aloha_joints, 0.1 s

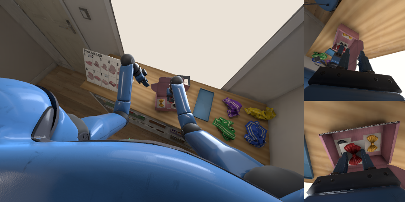R joints -22 24 72 -1 -97 9, 550 -32 93, 0 -1 -100, -21 98 -1, 41. L joints 5 19 104 27 -115 -52, 546 168 242, 12 -40 -91, 87 49 -9, 30. Torso joints 807. Camera 93 16 874, 45 11 -88, 24 -97 0
[0.092, 0.337, 1.819, 0.467, -2.015, -0.900, 0.32, -0.378, 0.428, 1.260, -0.010, -1.687, 0.160, 0.43, 0.807]

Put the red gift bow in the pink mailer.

[0.092, 0.337, 1.818, 0.467, -2.014, -0.899, 0.32, -0.394, 0.442, 1.183, -0.001, -1.623, 0.195, 0.40, 0.807]
